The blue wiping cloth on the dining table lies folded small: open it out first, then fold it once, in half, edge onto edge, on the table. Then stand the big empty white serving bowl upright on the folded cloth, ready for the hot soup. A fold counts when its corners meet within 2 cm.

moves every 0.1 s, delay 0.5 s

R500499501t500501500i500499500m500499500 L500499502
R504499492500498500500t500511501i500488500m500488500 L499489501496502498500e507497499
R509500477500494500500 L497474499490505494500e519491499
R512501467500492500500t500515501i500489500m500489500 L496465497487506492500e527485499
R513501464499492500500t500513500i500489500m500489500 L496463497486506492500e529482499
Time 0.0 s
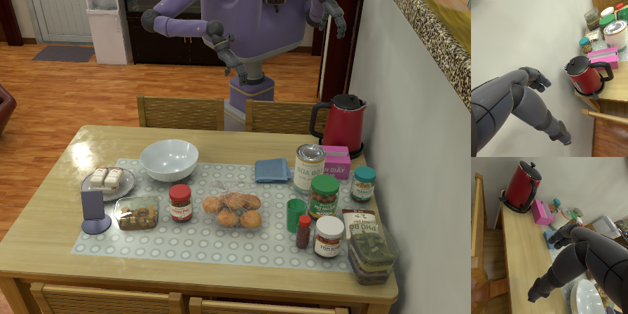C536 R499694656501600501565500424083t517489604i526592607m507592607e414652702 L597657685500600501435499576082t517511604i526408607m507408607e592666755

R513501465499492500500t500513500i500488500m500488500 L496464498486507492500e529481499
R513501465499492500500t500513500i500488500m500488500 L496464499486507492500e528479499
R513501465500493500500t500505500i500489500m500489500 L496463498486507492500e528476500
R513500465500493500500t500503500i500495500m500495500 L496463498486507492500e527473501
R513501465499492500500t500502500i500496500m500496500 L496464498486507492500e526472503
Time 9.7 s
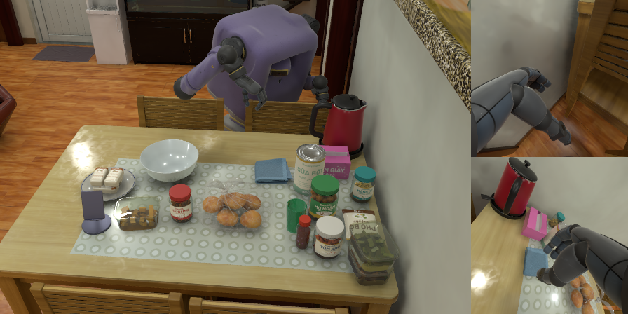C536 R516697608500600500588500452030t517517606i526563606m507563606e449702648 L604782711459584465415479549082t517511604i526408607m507408607e591769808

R524541477500492501500
R524540478499491500500
R523541477499491500500
R523541477500492500500
R522540478500493500500
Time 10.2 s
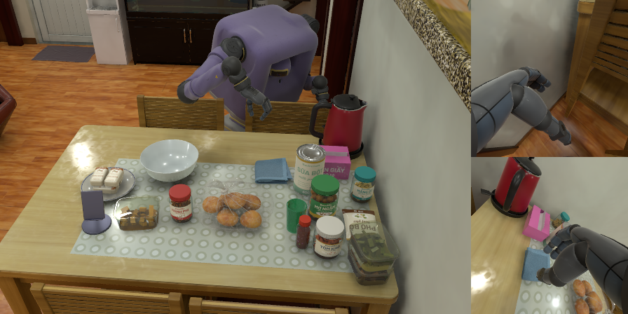C536 R522708602500600500591500458030t517517606i526563606m507563606e453706646 L604782711459584465415479549082t517511604i526408607m507408607e591769808

R518537483499494500500
R514532488499495500500
R509527493
R505522496
R502513499
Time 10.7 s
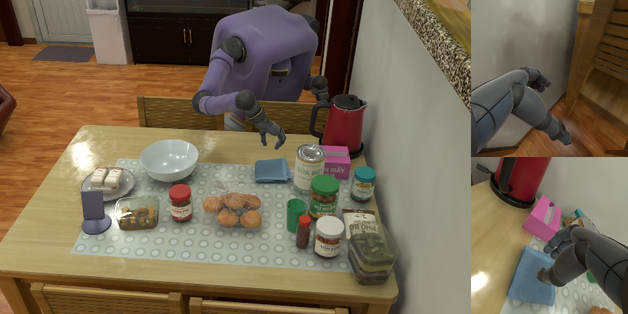C536 R536733587500600501597500474030t517517606i526563606m507563606e471717642 L604782711459584465415479549082t517511604i526408607m507408607e591769808

hold
hold
hold
hold
hold
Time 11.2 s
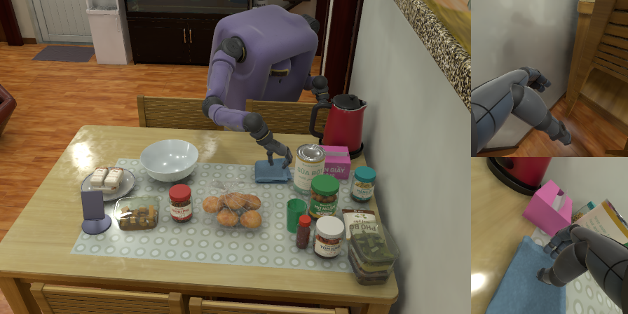C536 R540747582500600501598500478030t517517606i526563606m507563606e477721642 L604782711459584465415479549082t517511604i526408607m507408607e591769809

R500496503
hold
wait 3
R500499501
R500500501
R500501502
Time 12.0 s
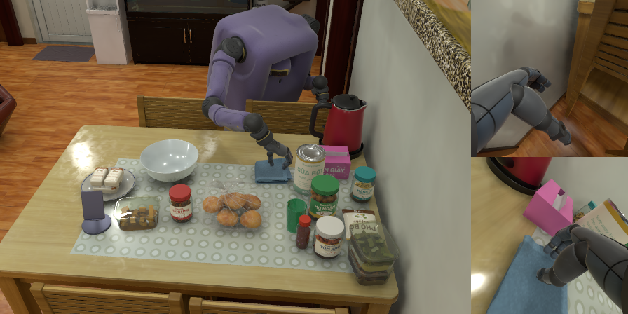C536 R541747583500600501598500478030t517517606i526563606m507563606e477721642 L604782711459584465415479549082t517511604i526408607m507408607e591769808

R500501502
R500500501
R500500501
R500501502
R500501502
R500501501
hold
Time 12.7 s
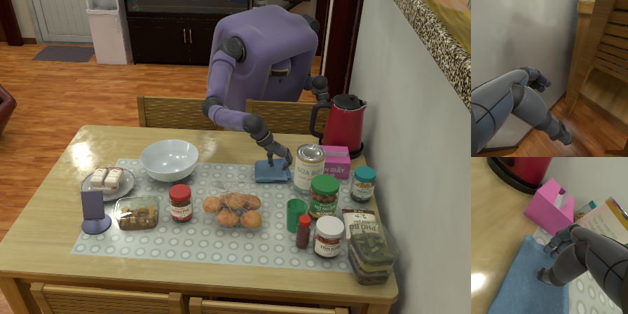C536 R541748583500600500598500478030t517517606i526563606m507563606e477722642 L604782711459584465415479549082t517511604i526408607m507408607e591769808

R500501502
R499501502
R499501501
R500500501
R500498501i500501501m500501501
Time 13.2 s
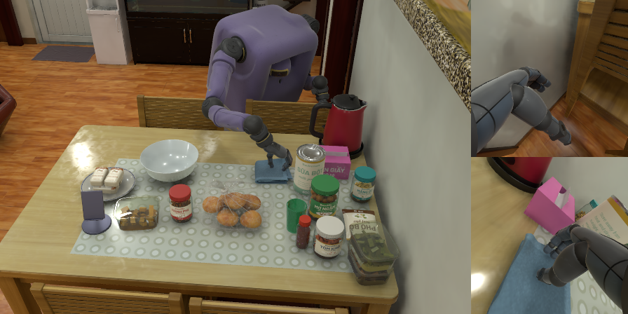C536 R541749582500600500598500478030t517517606i526563606m507563606e477722643 L604782711459584465415479549082t517511604i526408607m507408607e591769809

hold
hold
hold
hold
hold
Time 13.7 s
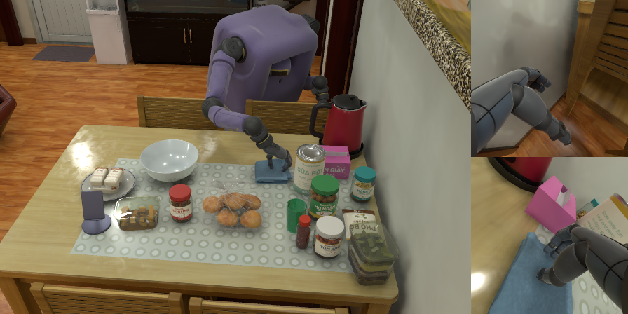C536 R541750582500600500598500478030t517517606i526563606m507563606e477722643 L604782711459584465415479549082t517511604i526408607m507408607e591769808

Rt500503500i500496500m500496500
Rt500505500i500494500m500494500
hold
Rt500505500i500494500m500494500
Rt500505500i500494500m500494500
Ri500494500m500494500
Rt500505500i500494500m500494500
Rt500505499i500494499m500494499
R500499502t500506499i500493499m500493499
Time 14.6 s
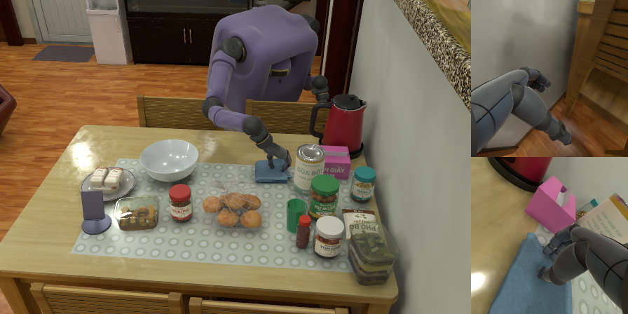C536 R540750582500600500598500478022t517521606i526558607m507558607e477722643 L604782711459584465415479549082t517511604i526408607m507408607e591769808

Rt500506499i500493499m500493499
Rt500505500
Rt501501500i500494500m500494500
Ri500493499m500493499
Ri500493499m500493499
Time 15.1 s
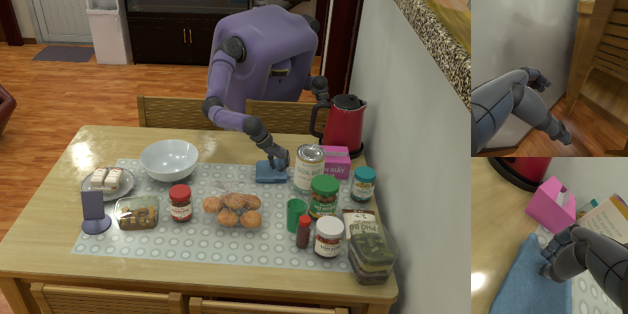C536 R540750582500600500598500478010t517525606i526551607m507551607e477722643 L604782711459584465415479549082t517511604i526408607m507408607e591769808

Rt501514497i500493496m500496497
Rt502525492i500488492m500493495
Rt504534487i500482488m500490494
hold
Rt504530487
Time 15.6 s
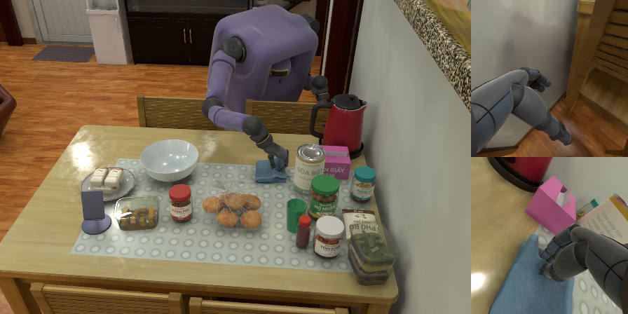C536 R541750583500600500598500478006t516523606i526545608m507545608e477722643 L604782711459584465415479549082t517511604i526408607m507408607e591769808

hold
Rt504530487m500489495
hold
hold
Ri500481488
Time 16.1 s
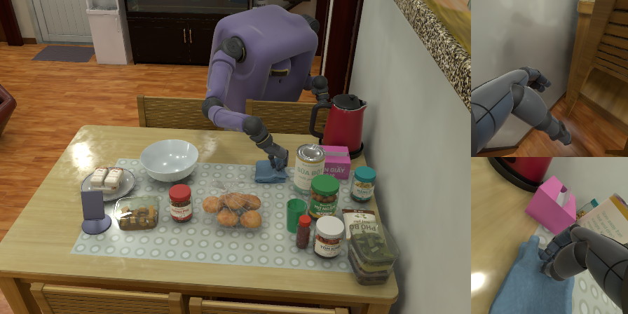C536 R540750583500600501598500478000t516528606i526544607m507544607e477722643 L604782711459584465415479549082t517511604i526408607m507408607e591769808

Rm500489494
hold
R500498501
R498491501
R495482501
R493476501
R492475501
R492475501
R493476501
R496483502
hold
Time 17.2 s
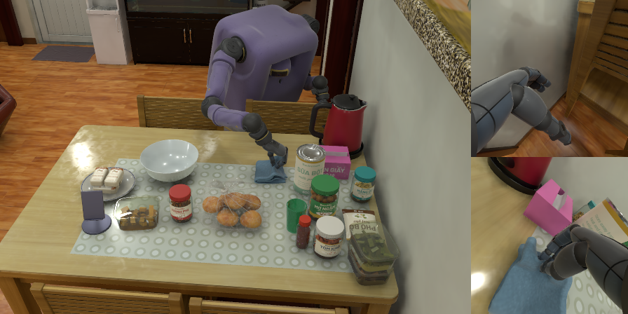C536 R539744582500600500598500478000t516528606i526544607m507544607e476720642 L604782711459584465415479549082t517511604i526408607m507408607e591769808

hold
R500498501
hold
hold
hold
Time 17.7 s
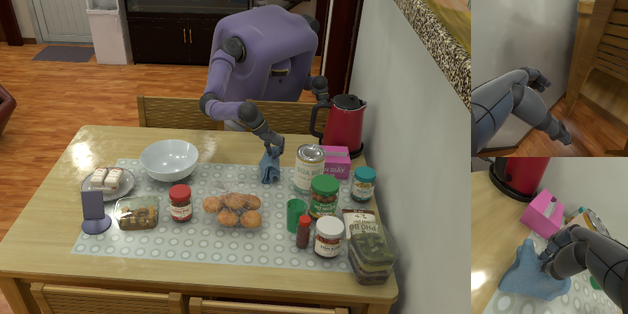C536 R536735583500600500598500478000t516528606i526543607m507544607e474717641 L604782711459584465415479549082t517511604i526408607m507408607e591769809

hold
hold
hold
R490488502
R481478503
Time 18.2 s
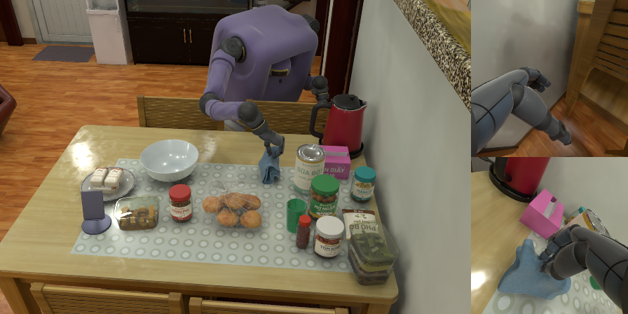C536 R536735582500600500598500478000t516528606i526543607m507544607e474717641 L604782711459584465415479549082t517511604i526408607m507408607e591769808

R476474503
R477475503
R477475503
R479476503
R487485502
hold
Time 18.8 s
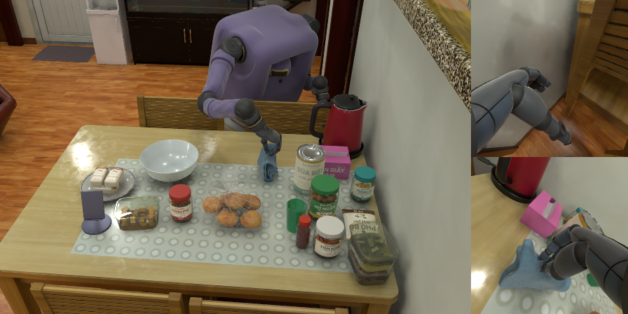C536 R530730583500600500598500478000t516528606i526543607m507544607e470714641 L604782711459584465415479549082t517511604i526408607m507408607e591769809

hold
hold
R500498502
hold
hold
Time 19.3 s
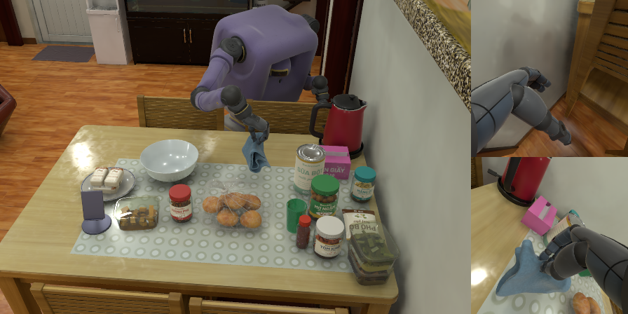C536 R521720583500600500598500479000t516528606i526543607m507544607e466710641 L604782711459584465415479549082t517511604i526408607m507408607e591769809

hold
hold
hold
hold
hold
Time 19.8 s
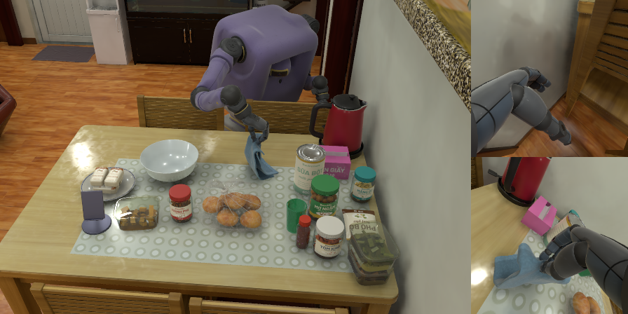C536 R521720584500600500598500479000t516528606i526543607m507543607e466710641 L604782711459584465415479549082t517511604i526408607m507408607e591769808

R484486502500502500500
R469474502500503500500
R462469502499503500500
R463471503500502500500
R463471503500503500500
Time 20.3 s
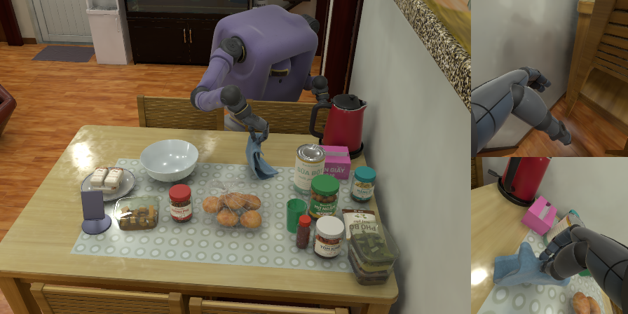C536 R521720583500600500598500479000t516528606i526543607m507543607e466710641 L604782711459584465415479549082t517511604i526408607m507408607e591769808

R464472504500504500500
R469476504500505500500
R476486504500505500500
R491505502
R506521501
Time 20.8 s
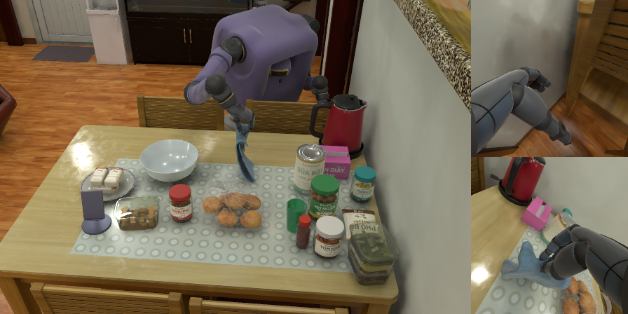C536 R506709584500600500597500475000t516529606i526543607m507543607e459704643 L604782711459584465415479549082t517511604i526408607m507408607e591769809

R517530500499499498500
R521532500498499495500
R524531500497499494500e496516506
R526531500497499493500
R527530500497498492500
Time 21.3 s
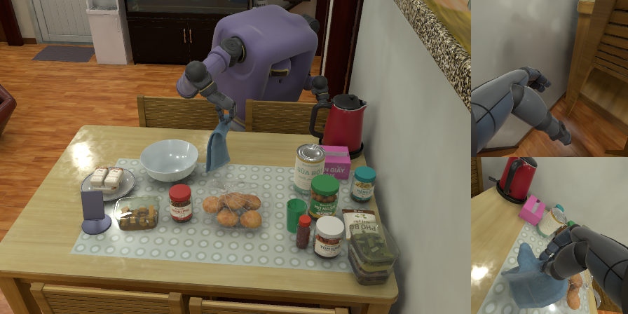C536 R493703585500600500595500468000t516529606i526543607m507543607e452701646 L604782711459584465415479549082t517511604i526408607m507408607e591769808

R527529500498498492500
R527527499498498493500
R528526499497499493500
R527525500497499493500
R527524500498499494500
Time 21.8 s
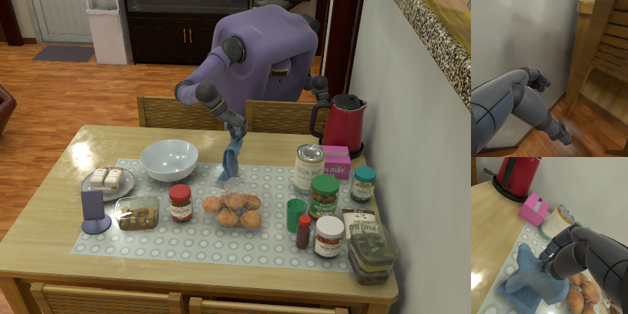C536 R506720584510599496595489470000t515529606i526543607m507544607e450710649 L604782711459584465415479549082t517511604i526408607m507408607e591768809

R528524499498498494500
R527523499498498494500
R523522500498499495500
R517519501498500496500
R510511501499500498500
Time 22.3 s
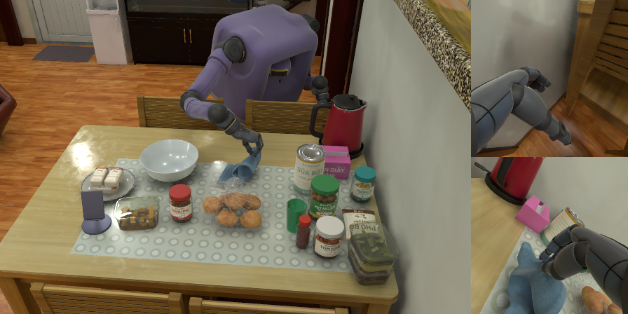C536 R521736582524597493593475473000t516529606i526544607m507544607e456722650 L604782711459584465415479549082t517511604i526408607m507408607e591768809

R503503501
hold
hold
hold
R501498502
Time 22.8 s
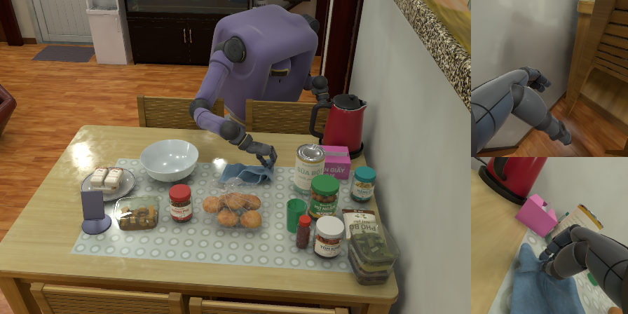C536 R533748581533594491591466476000t516529606i526544607m507544607e464730651 L604782711459584465415479549082t517511604i526408607m507408607e591769809

R504498503
R508498503
R510498503
R510498504
R506498503
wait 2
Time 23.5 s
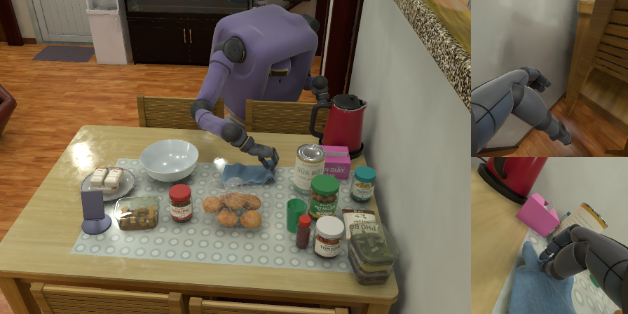C536 R534749582532594491591466476000t516529606i526544607m507544607e465730651 L604782711459584465415479549082t517511604i526408607m507408607e591769809

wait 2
Rt504523490i500487492m500493496
Rt502508497i500501498m500505499
Rt501494499i500514499m500510499
Rt501491500i500516500m500514500
Rt501489501i500515500m500514500
Rt500493500i500507500m500508500
Rt500497500i500502500m500502500
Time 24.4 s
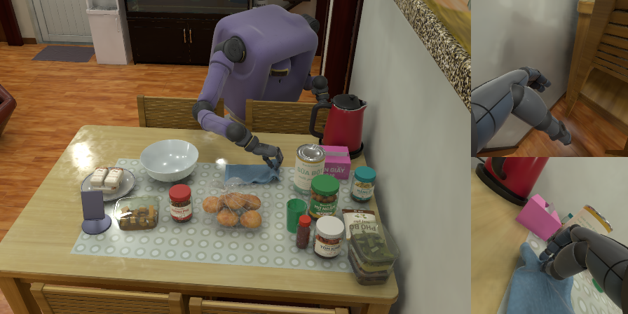C536 R538749582533594491591466476000t516529606i526544607m507544607e466731650 L604782711459584465415479549082t517511604i526408607m507408607e591769809

hold
hold
hold
Rt500501500
R500497501
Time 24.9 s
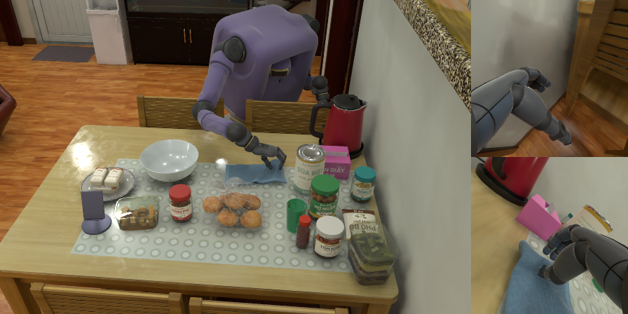C536 R538749582533594491591466476025t517521606i526561606m507561606e466731651 L604782711459584465415479549082t517511604i526408607m507408607e591769809

R498488501
R496477501
R495472501500501500500
R494475501501503501500
R493481501502508502500
R492487500503513504500
R491490500504515505500
R491491500504515505500
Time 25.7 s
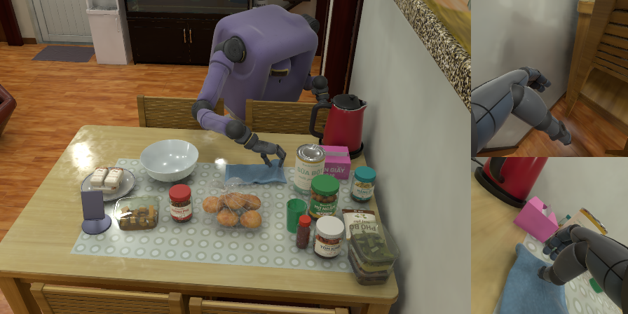C536 R537743582533594491591466476024t517521605i526560607m507560607e464728649 L604782711459584465415479549082t517511604i526408607m507408607e591768809

R491492499504516505500
R491492499504516504500
R491491499504515504500e495490498
R491491500504515505500
R491491500504516505500
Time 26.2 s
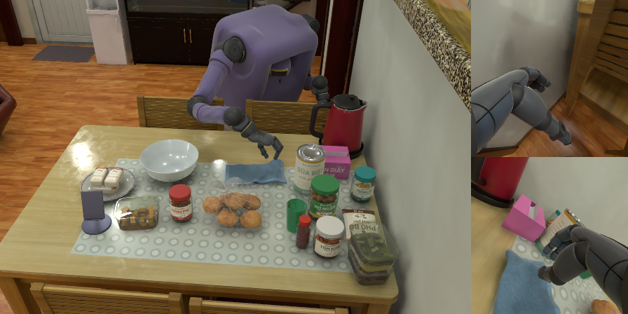C536 R533735582526596490587473459024t517521605i526560607m507560607e460724649 L604782711459584465415479549082t517511604i526408607m507408607e591769809

R491492500504516505500
R491492499504516505500
R492491499504515505500
R492491500504515505500
R492492500504515505500
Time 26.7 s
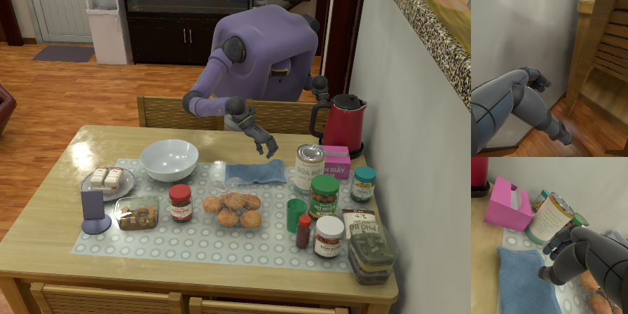C536 R527732581513599493571485431024t517521605i526560607m507560607e456718648 L604782711459584465415479549082t517511604i526408607m507408607e591769809

R494494500502510503500
hold
hold
hold
R501508492503506501500
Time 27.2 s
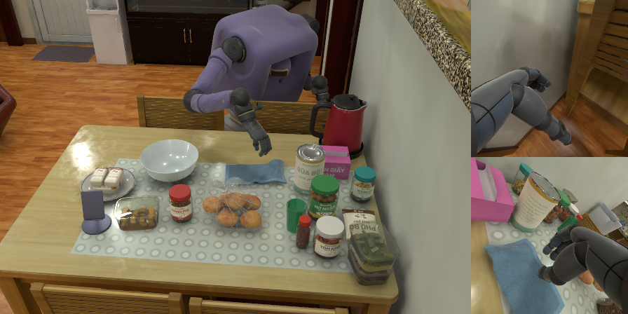C536 R522728580503600499548497413024t517521605i526560607m507560607e459715646 L604782711459584465415479549082t517511604i526408607m507408607e591769809

R501517482505512502500
R502521478505515502500
R501520479505515502500
R500520480505515502500
R500520481504514502500
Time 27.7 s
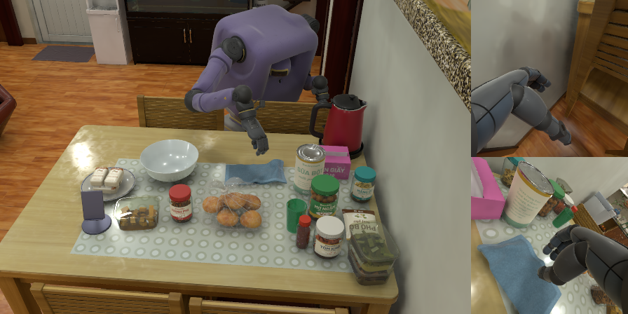C536 R521729578500600501540501408024t517521605i526560607m507560607e461715645 L604782711459584465415480549082t517511604i526408607m507408607e591769809

R501520485503511502500
R501519491502507501500
R500518496
R499517500500501500500
R500510502
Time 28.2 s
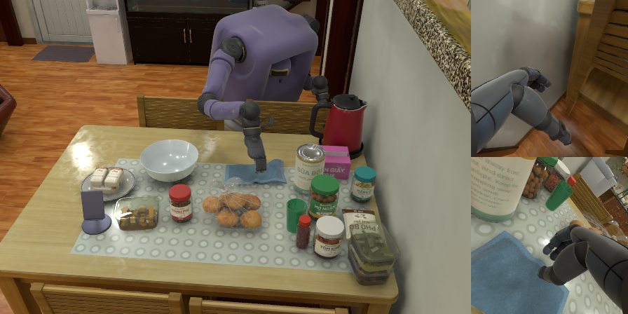C536 R521741566499599512513512402024t517521605i526560607m507560607e475717641 L604782711459584465415479549082t517511604i526408607m507408607e591769809

hold
hold
hold
hold
R500499501
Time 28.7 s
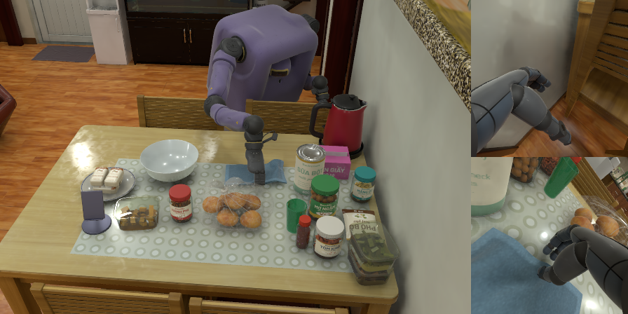C536 R521751563499599515506515401024t517521605i526560607m507560607e479719641 L604782711459584465415479549082t517511604i526408607m507408607e591769809

R500500501
R500500501
R500501502
R500501502
R500500501
R500500501
hold
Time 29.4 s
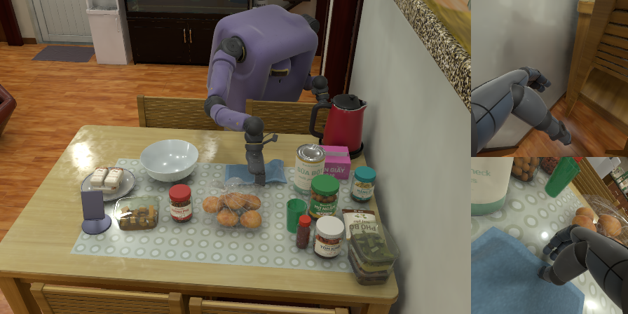C536 R522752563499599515506515401024t517521605i526560607m507560607e479719641 L604782711459584465415479549082t517511604i526408607m507408607e591769809

R500499502
hold
hold
hold
Rt500504500i500495500m500495500
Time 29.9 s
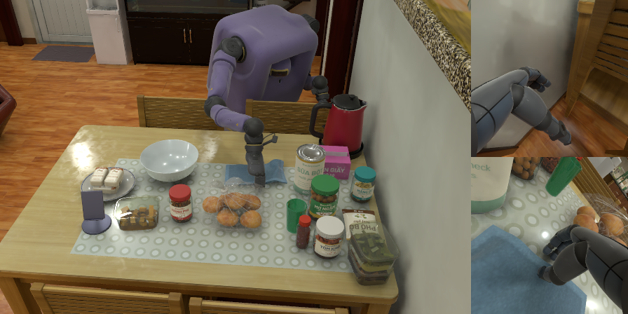C536 R521753563499599515506515401024t517521605i526560607m507560607e479720641 L604782711459584465415479549082t517511604i526408607m507408607e591769809

hold
Rt500504500i500495500m500495500
Rt500504500i500495500m500495500
Rt500504500i500495500m500495500
Rt500504500i500495500m500495500
Rt500505500i500495500m500495500
Rt500505500i500495500m500495500
Rt500505500i500495500m500495500
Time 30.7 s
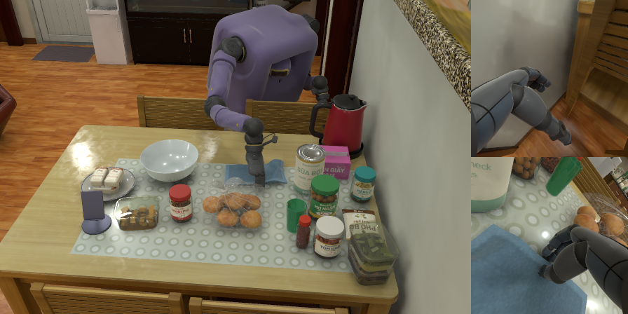C536 R522753563499599515506515401015t517524606i526555607m507555607e479720641 L604782711459584465415479549082t517511604i526408607m507408607e591769809

Rt500506500i500495500m500495500
Rt500507500i500495500m500495500
Ri500494499m500494499
Rt501510497i500494497m500496498
Rt502522492i500487493m500491496
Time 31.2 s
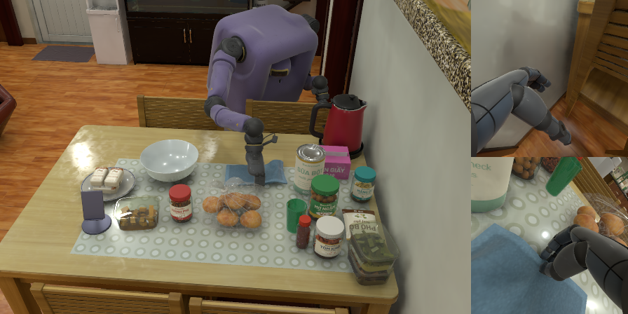C536 R521753563499599515506515401004t517528606i526548607m507548607e479720641 L604782711459584465415479549082t517511604i526408607m507408607e591769809

Rt503531486i500481489m500488494
Rt504532485i500480488m500488494
hold
hold
hold
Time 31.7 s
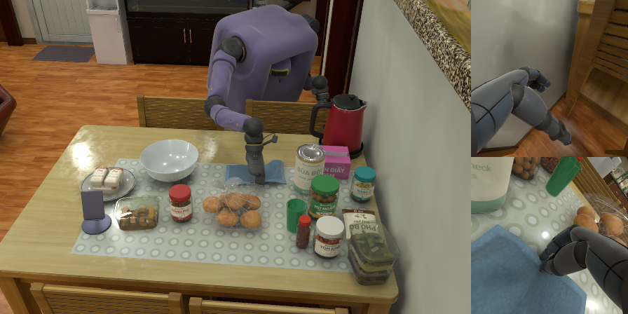C536 R522753563499599515506515401000t517530607i526545608m507545608e479720641 L604782711459584465415479549082t517511604i526408607m507408607e591769809

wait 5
R500494503499500500500
R499485506497500500500
R499477509496500500500
R499475510496500499500
R499481508497500499500
R500490505
hold
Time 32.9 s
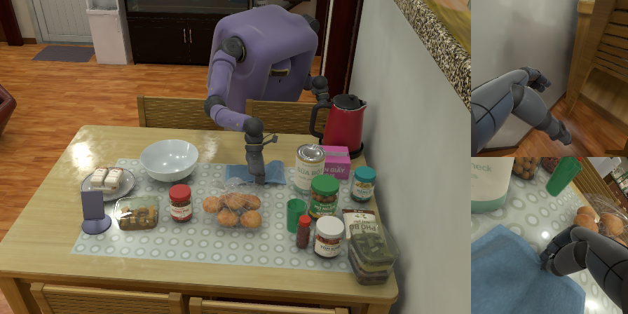C536 R522751564499599514506514401000t516532606i526543607m507543607e477720642 L604782711459584465415479549082t517511604i526408607m507408607e591769809

hold
hold
R499487512495500500500
R499477524490500500500
R498474530489500499500e471498508
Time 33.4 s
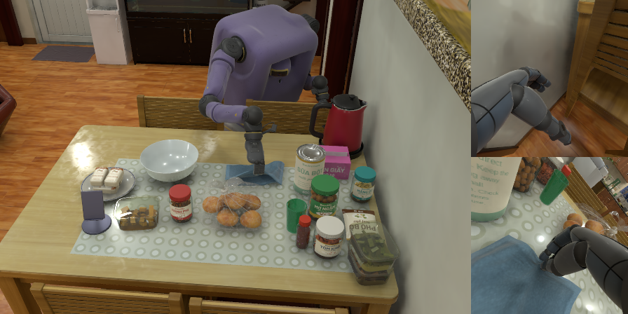C536 R521743567500600509506509401000t516533606i526543607m507543607e474719642 L604782711459584465415479549082t517511604i526408607m507408607e591769809

R499475531489501499500e473495508
R499478531489500499500
R498481532489500499500
R497490533489500499500
R498499535489500500500
